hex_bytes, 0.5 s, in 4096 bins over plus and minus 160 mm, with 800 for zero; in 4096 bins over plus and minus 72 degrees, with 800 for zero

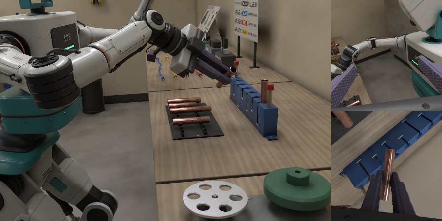R 153 222 936, 76 59 28, 28 -68 68, 18. L -110 -18 1239, -36 21 -91, -93 1 37, 128. Camera 372, -2 32 95, 100 6 0

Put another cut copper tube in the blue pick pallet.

656983AA86A76FF258FFA800800800800800800000
